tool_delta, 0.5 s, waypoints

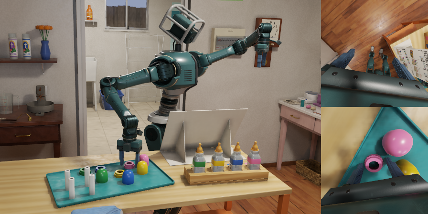R -125 666 1492, 0 100 0, 96 0 -28, 65. L 604 231 1994, 0 100 0, -48 0 -88, 110. Base. Camera 689, 1 25 97, 100 -3 0

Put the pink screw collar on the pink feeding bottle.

R500500500500500500476 L500500500 B500500500
